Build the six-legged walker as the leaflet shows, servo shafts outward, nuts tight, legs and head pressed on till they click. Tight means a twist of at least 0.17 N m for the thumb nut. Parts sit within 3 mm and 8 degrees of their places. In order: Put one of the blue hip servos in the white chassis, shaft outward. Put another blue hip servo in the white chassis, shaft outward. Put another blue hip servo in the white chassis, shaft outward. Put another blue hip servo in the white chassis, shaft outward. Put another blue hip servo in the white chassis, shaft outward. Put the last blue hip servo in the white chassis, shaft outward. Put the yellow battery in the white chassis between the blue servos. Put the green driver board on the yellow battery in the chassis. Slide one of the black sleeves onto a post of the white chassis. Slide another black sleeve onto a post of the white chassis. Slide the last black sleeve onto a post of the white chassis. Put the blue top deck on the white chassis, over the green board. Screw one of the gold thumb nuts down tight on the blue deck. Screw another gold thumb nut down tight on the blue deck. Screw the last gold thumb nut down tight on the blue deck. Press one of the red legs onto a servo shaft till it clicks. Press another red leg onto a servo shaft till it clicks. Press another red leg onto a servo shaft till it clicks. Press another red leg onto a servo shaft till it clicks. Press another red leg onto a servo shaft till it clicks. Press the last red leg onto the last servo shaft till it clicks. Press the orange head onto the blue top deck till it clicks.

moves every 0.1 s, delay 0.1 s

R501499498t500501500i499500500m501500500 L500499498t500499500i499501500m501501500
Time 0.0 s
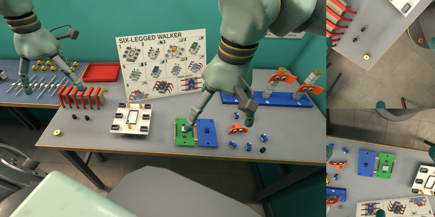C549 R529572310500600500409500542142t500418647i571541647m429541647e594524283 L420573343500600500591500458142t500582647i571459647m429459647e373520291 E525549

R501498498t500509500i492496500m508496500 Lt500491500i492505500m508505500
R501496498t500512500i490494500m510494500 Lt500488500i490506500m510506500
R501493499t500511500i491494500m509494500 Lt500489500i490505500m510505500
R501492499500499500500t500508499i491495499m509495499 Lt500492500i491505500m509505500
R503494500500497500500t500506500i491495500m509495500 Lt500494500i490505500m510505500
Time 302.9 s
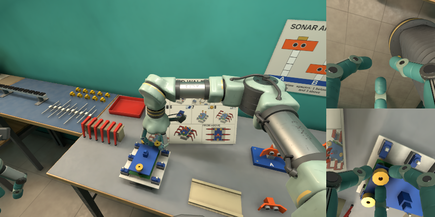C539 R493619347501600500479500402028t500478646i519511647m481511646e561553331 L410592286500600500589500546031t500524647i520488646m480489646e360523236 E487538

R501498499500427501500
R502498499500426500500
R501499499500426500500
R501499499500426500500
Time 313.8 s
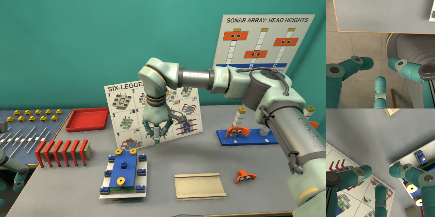C539 R494607346500600499413500451031t500477647i520511647m480512647e562551331 L410590291500600500576500565028t500522647i519490646m481489647e363522243 E487538

L507515547500444500500
L507517548501443500500e517506544
L508518547501442500500
L508518547501442500500
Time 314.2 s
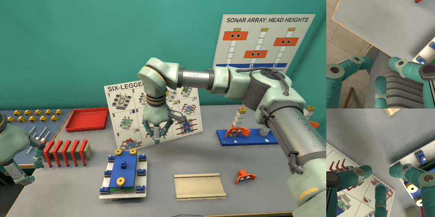C539 R494607346500600499413500451031t500477647i520511647m480512647e562551330 L412595306500600500524500597028t500522647i519489647m481489647e368523256 E487538

L508518547501442500500
L508519548501442500500
L508519548500442500500
L508519548500442500500
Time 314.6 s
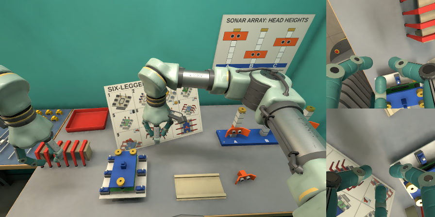C539 R494607346500600499413500451031t500477647i520511647m480512647e562551331 L415602322500600500460500591028t500522647i519489647m481489647e374529269 E487538

L508518548500442501500
L508518547501442501500
L508519547501443501500
L507519544501446500500
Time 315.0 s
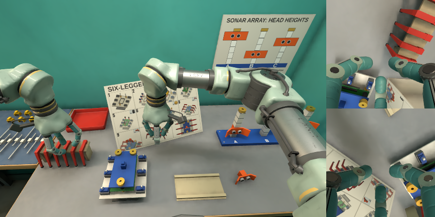C539 R494607346500600499413500451031t500477647i520511647m480512647e562551330 L417608338500600499412500548028t500522647i519489647m481489647e383535281 E487538

L506518536501455500500
L504516526501467500500
L503510514501481500500
hold
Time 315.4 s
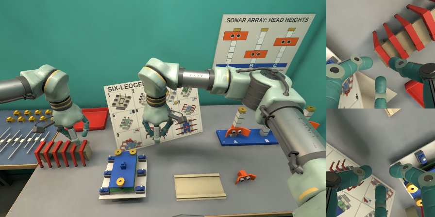C539 R494607345500600499413500451031t500477647i520511647m480512647e562551330 L419614350500600499400500500028t500522647i519489647m481489647e389541288 E487538

L501500501
hold
hold
R501499499
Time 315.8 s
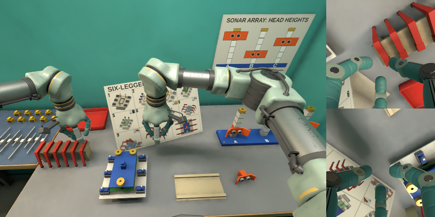C539 R494607346500600499413500451031t500477647i520511647m480512647e562551330 L419615351500600500400500496028t500522647i519489647m481489647e390542288 E487538

L500503499
L500510499
L499518499
L499525499
L499526499
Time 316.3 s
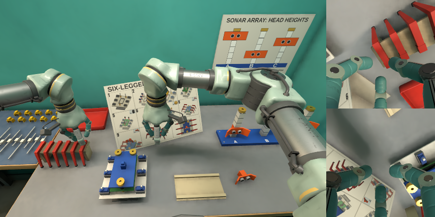C539 R494607345500600499413500451031t500477647i520511647m480512647e562551330 L419619352500600500400500496028t500522647i519489647m481489647e390545289 E487538

L500522499
L501513499
hold
hold
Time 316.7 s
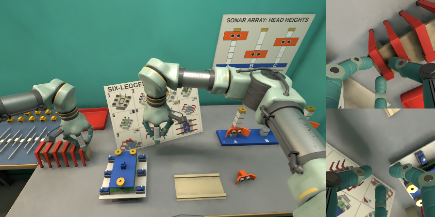C539 R494607345500600499413500451031t500477647i520511647m480512647e562551330 L419626352500600500400500496028t500522647i519489647m481489647e390549289 E487538

hold
Lt500495500i495503500m504502500
L500499499m505503500
Lt500495500i495503500m505503500
Lt500495500i494503500m505503500
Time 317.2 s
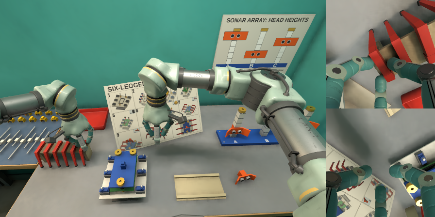C539 R494607345500600499413500451031t500477647i520511647m480512647e562551330 L419626352500600500400500496021t500518647i515491647m484491647e390549289 E487538

Lt500499499i494503499m501500499
Lt500500499i494504499
Li494504499
Li495504499
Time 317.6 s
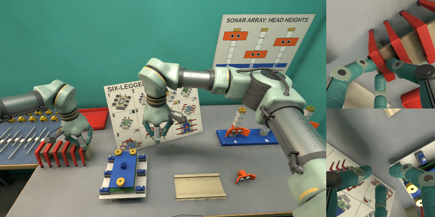C539 R494607346500600499413500451031t500477647i520511647m480512647e562551330 L419626352500600500400500496017t500518647i511493647m485491647e390549289 E487538

Lt500495498i496503497m504503498
hold
L501499497
L501498489i498503498e498496499
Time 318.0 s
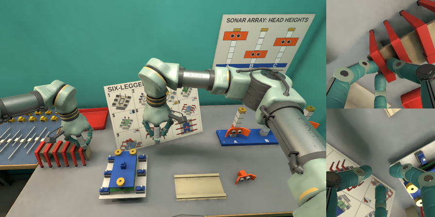C539 R494607345500600499413500451031t500477647i520511647m480512647e562551330 L419627352500600500400500496013t500518647i509493646m487492645e390549289 E487538

L501498479i499504499e490495492
L501498471
L502499467501500500500
L501503473505500501500
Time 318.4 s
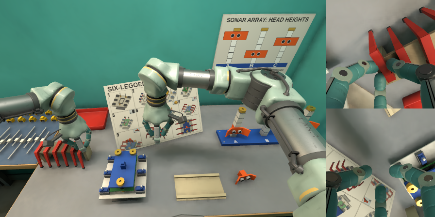C539 R494607345500600499413500451031t500477647i520511647m480512647e562550330 L419626345500600500400500496013t500518647i509494646m488492645e385546285 E487538

L501507482509500501500
L501507491509500500500m501503500
hold
hold
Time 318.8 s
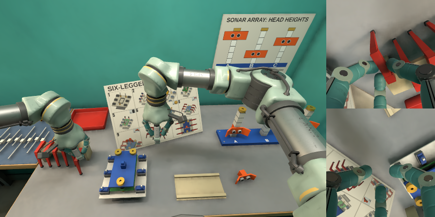C539 R494607346500600499413500451031t500477647i520511647m480512647e562550331 L419627341499600509400500496012t500518646i508494646m488492645e380547280 E487538

hold
hold
R502493499 Lt500492497i497507497m503505497
R505486497 L501501498t500488495i492510494m508509494
R519479491 L502496497499503501500t500485493i490511492m511510492
